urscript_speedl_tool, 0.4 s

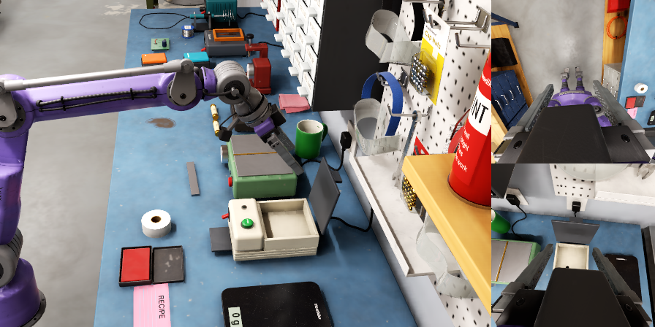R 127 682 952, 59 80 8, 14 0 -99, 80. L -697 526 1160, 0 100 0, 99 0 13, 80. Camera 932, 2 59 80, 100 -3 0

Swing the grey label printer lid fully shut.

speedl(in_tool([0.022, 0.003, 0.025, 0.00, 0.00, 0.00]), a=5) # right
rq_move(0) # right
speedl(in_tool([0.000, 0.000, 0.000, 0.00, 0.00, 0.00]), a=5) # left
rq_move(0) # left
